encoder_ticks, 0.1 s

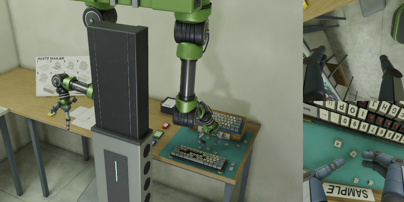R joints -8 -10 83 -41 -69 -89, 390 -245 838, -1 1 -100, -35 94 2, 34, tips 0 -26 129, 12 25 131, -12 25 131. L joints 91 -14 112 -13 -115 -18, 47 524 976, -4 36 -93, -27 -90 -33, 126, tips 0 75 145, 12 -74 147, -12 -74 147. Torso joints 833. Base. Camera -1126 -686 1933, 78 42 -47, 47 -88 0
1960,1937,2988,1579,1264,1037,34,0,-26,129,12,25,131,-12,25,131,3088,1883,3319,1896,744,1843,126,0,75,145,12,-74,147,-12,-74,147,833,0,0,2048

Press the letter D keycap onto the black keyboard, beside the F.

1964,1945,2980,1574,1259,1044,34,0,-27,130,12,25,131,-12,25,131,3088,1884,3319,1896,744,1843,126,0,75,145,12,-74,147,-12,-74,147,833,0,0,2048
